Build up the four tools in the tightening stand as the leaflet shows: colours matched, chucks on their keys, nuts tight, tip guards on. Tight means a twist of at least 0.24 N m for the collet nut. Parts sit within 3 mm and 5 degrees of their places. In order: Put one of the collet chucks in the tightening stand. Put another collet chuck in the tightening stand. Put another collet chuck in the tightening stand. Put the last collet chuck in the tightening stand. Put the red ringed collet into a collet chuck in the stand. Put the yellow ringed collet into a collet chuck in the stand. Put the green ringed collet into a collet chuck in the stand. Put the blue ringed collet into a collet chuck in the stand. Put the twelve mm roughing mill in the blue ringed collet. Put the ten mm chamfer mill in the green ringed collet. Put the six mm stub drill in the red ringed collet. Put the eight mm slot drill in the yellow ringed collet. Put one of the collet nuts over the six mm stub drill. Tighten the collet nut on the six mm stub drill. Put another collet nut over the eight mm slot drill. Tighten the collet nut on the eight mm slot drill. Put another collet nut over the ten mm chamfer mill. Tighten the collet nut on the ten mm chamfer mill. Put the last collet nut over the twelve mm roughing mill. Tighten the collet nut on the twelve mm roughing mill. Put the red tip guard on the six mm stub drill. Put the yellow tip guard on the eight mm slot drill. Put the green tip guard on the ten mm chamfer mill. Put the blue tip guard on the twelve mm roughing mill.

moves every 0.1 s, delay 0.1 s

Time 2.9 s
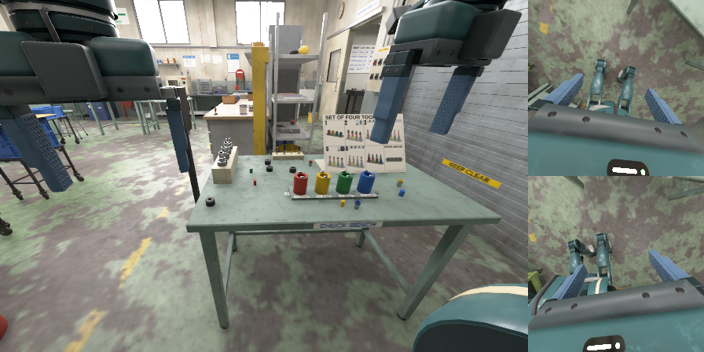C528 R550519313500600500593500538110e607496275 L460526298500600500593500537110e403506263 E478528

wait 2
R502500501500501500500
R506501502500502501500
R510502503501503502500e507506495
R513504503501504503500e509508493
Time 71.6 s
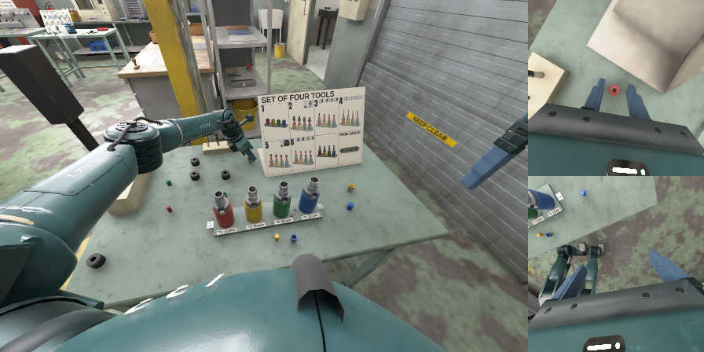C546 R598558302500600500600501506110e632526239 L486627401537590523551500414038e438556322 E512546

hold
L500500500500500500472
hold
hold
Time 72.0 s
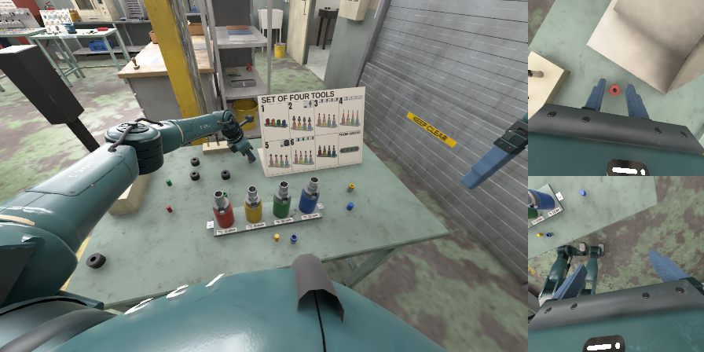C546 R598558302500600500600501506110e632526239 L486627401537590523551500414023e438556322 E512546

hold
hold
hold
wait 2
L500492499
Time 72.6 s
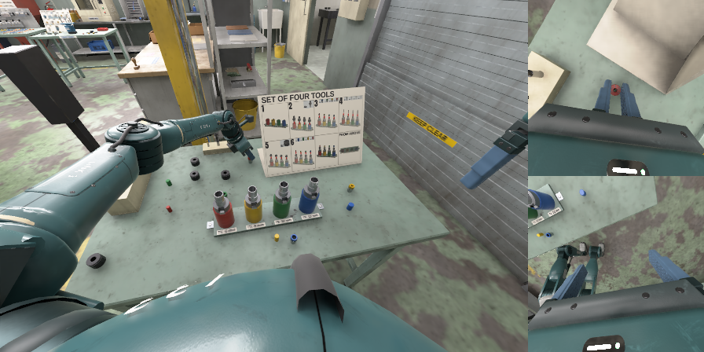C546 R598558302500600500600501506110e632526239 L486627401537590523551500414018e438556322 E512546

L500484497500502500500
L497475489500505500500e477479501
L495471478500508500500
L491469466500510500500
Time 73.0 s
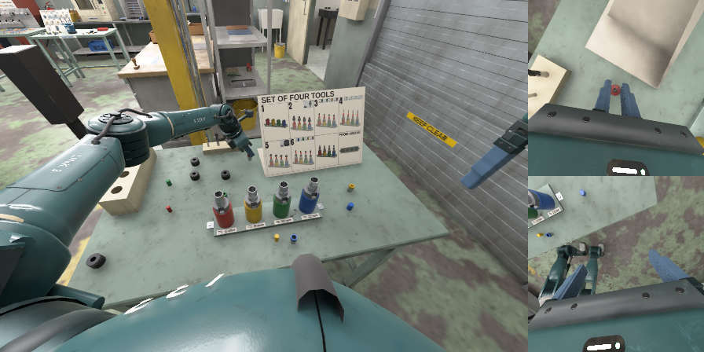C546 R598558302499600499600501506110e632526239 L485618396538590521546501411018e428549322 E512546

L490471458499512500500
L489472454499512500500
L489472453499513500500
L491473453499513500500
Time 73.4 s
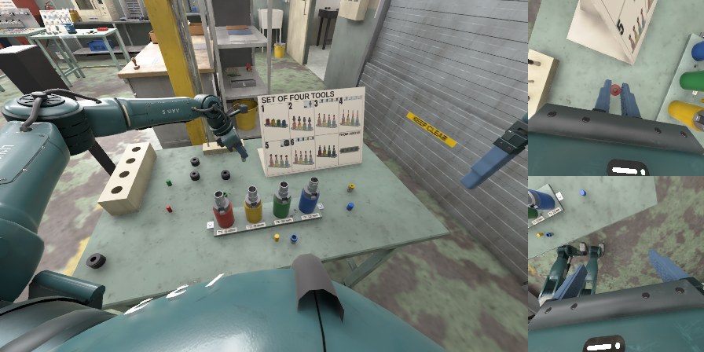C546 R598558302499600499600501506110e632526239 L481604375541590513527501404018e409540315 E512546

L492474452499512500500
L491474452499512500500
L489474453500513500500
L488474454500513500500
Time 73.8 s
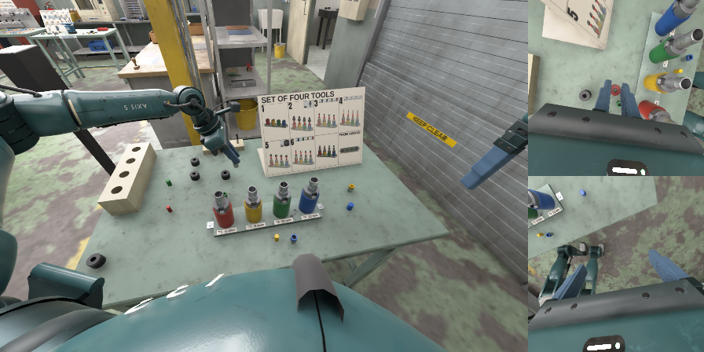C546 R598558302499600499600501506110e632526239 L477595358543590506512501401018e396535307 E512546

L489474454499512500500
L490475454499512500500
L491477456499511500500
L493483462499510500500e485495482
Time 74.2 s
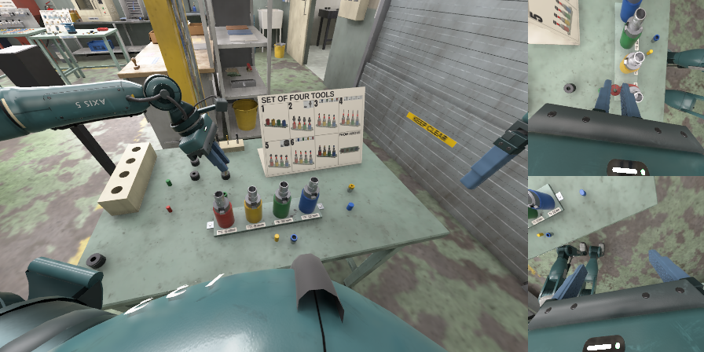C546 R598558302499600499600501506110e632526239 L473583336543590498494501400018e387533297 E512546

L494490468499508500500e488496485
L496500478500506500500
L497507486500505500500
L499509493
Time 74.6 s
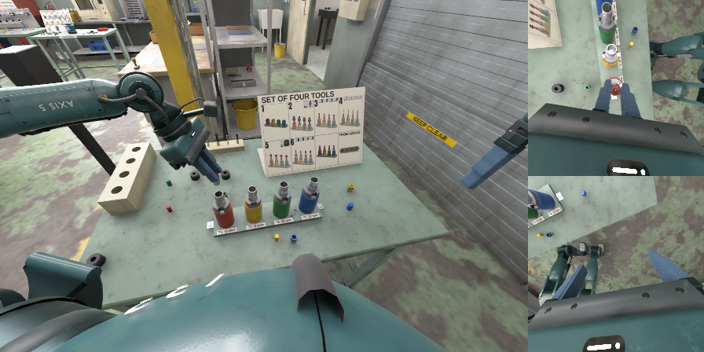C546 R598558302500600500600501506110e632526239 L471584328543590494485500401018e383532292 E512546

L500506498
L500503500500501500500
hold
hold
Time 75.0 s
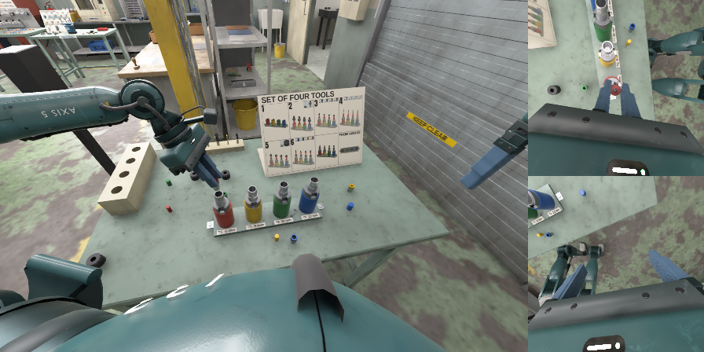C546 R598558302500600500600501506110e632526239 L471585328543590494484500401018e383533292 E512546

L500500500
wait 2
L500501500
L500503500499500499500
L500505500
L500506500
L500505500
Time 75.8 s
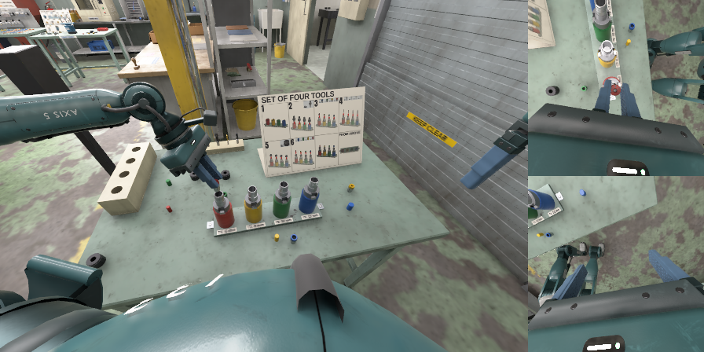C546 R598558302500600500600501506110e632526239 L471587327543590493484500401018e383534292 E512546

L500505500
L500506501
L500506501
L500506500
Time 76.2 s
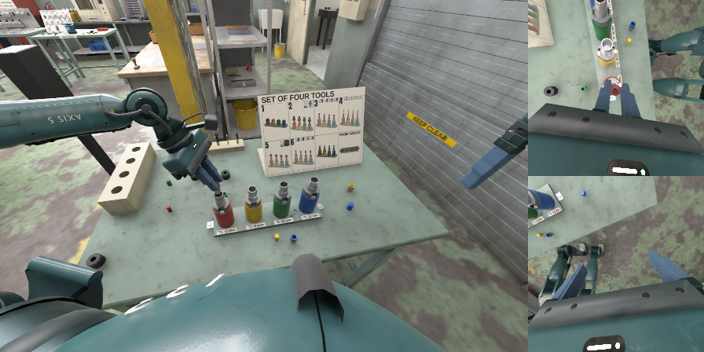C546 R598558302500600500600501506110e632526239 L471589328543590493484500401018e383534293 E512546

L500505500
L500505500
L500505500
L500506500
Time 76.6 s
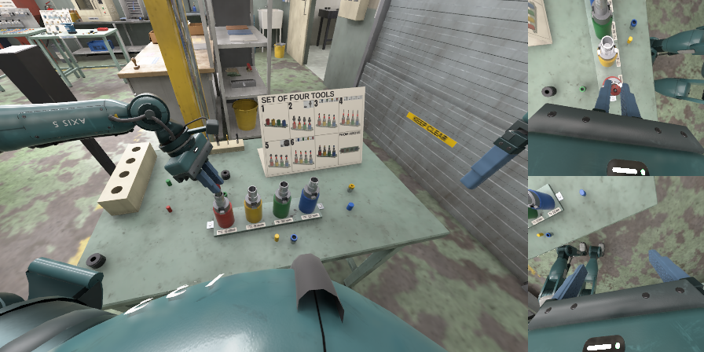C546 R598558302500600500600501506110e632526239 L471591328543590493484500401018e383535293 E512546

L500506500
L500505500
L500505500
L500506500
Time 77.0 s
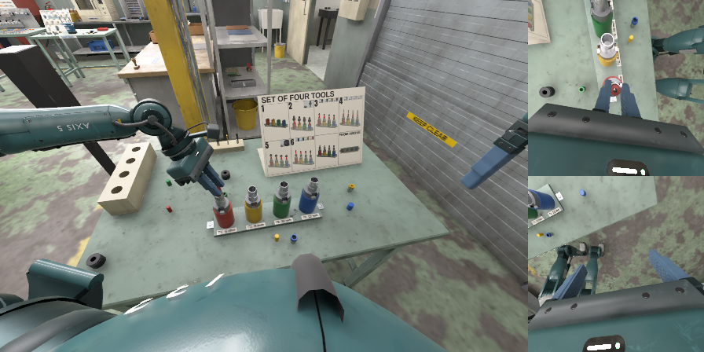C546 R598558302500600500600501506110e632526239 L471594328543590493484500401018e383536293 E512546

L500506500
L501505500
L500504500
L500502500
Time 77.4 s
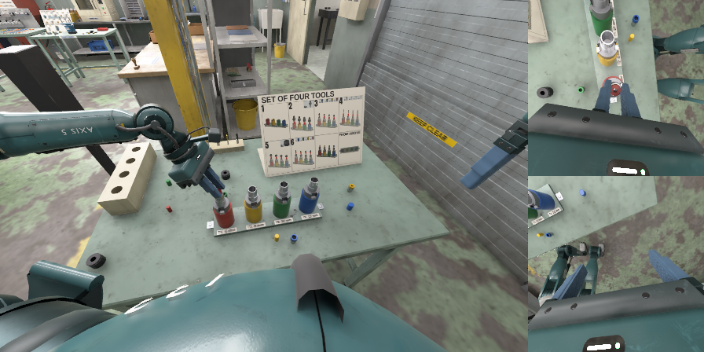C546 R598558302500600500600501506110e632526239 L471596328544590493484500401018e383536293 E512546

hold
hold
L500500500
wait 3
L500500500500500500514
L500500500500500500513
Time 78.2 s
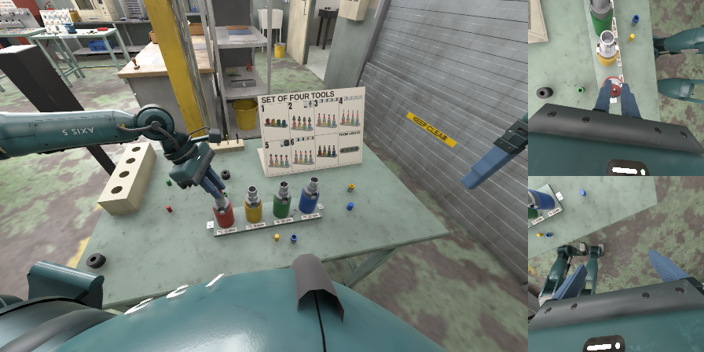C546 R598558302500600500600501506110e632526239 L471596328543590493484500401019e383536293 E512546

hold
hold
hold
hold
R498507506501500500460 L499493500
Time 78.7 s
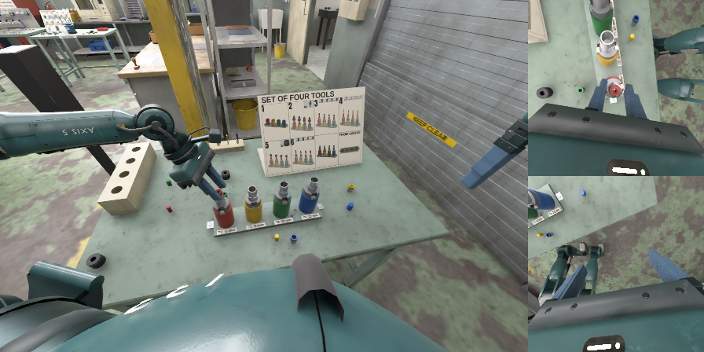C546 R598558302500600500600501506110e632526239 L471596328543590493484500401031e383536293 E512546

R496514513503500500460 L497483500500500502500
R493523522505500500460 L489472501501500506500
R491529529506501500460 L480465504502500510500
R489535534507501501460 L469461506502500513500
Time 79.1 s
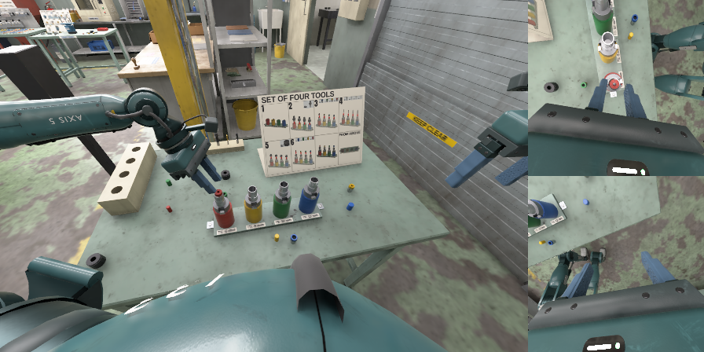C546 R595567310500600506600500506077e631528243 L467585328536593494484500401031e382533292 E512546

R487539538509501501461 L462460507502500515500
R487540539509500500500 L458461508502500516500
R488538539509500500500 L459463508502500515500
R487538539509501500500e492509522 L464468508502500513500
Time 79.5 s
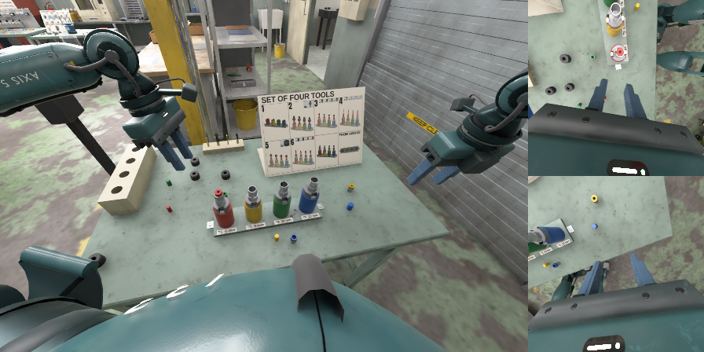C546 R590584327499598517600500505041e629533252 L450569331515599498484500401031e381528289 E512546

R487540539509501501500e490510524 L471474507502500511500
R488540540510501501500 L479480506501500509500
R489541540510501500500 L485485504501500506500
R488539538509501500500 L489491503500500504500
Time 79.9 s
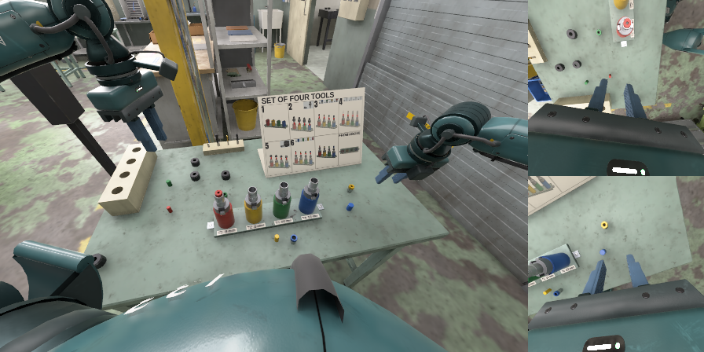C546 R584604345499595531600500504038e624539263 L440560334502600500485500401031e381525289 E512546

R488536536509500500500 L493494503500500503500
R490531531508500500500 L497497502
R493526526506501500500
R495519520505501500500
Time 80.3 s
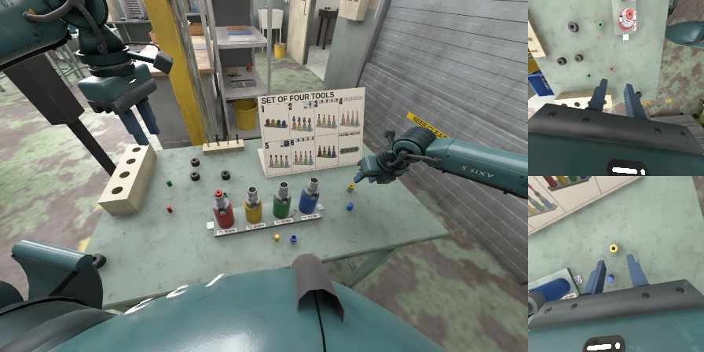C546 R580615357499592539600500503038e617547272 L438558334500600500485500401031e382525289 E512546

R496515515504500500500
R498510510503500500500
R499506506
R500503503
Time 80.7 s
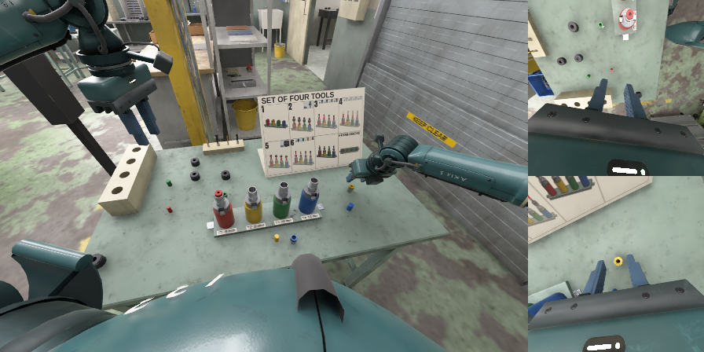C546 R579620361499590543600500503038e615550274 L438558334500600500485500401031e382525289 E512546

hold
hold
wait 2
R500507501
R501514502
